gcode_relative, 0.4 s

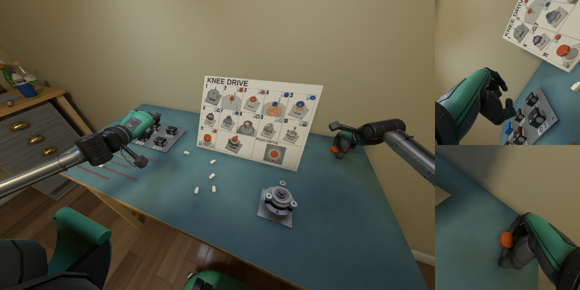R 712 -248 -4, 1 1 -100, 100 -3 0, 19, tips 17 22 107, 17 69 108, 6 43 74, -10 41 66, -22 39 59. L 457 435 141, 63 34 -70, -78 24 -58, 9, tips 18 -30 107, 18 -64 108, 6 -44 74, -10 -40 66, -21 -39 59. Base. Head 22 36. Camera 135 33 453, 67 30 -68, 37 -93 -5

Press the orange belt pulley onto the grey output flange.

T1 G91 G1 X-2.0 Y0.0 Z4.1 A-0.2 B-0.1 C0.2 S3.1
T1 M100 (thumb) -0.1 7.4 -2.0
T1 M100 (index) 0.7 -5.8 -3.0
T1 M100 (middle) 0.2 -0.2 -2.4
T1 M100 (ring) 0.0 0.0 -3.1
T1 M100 (little) 0.7 -0.1 -2.5
T2 G91 G1 X0.0 Y0.0 Z0.0 A0.0 B0.0 C0.0 S8.7
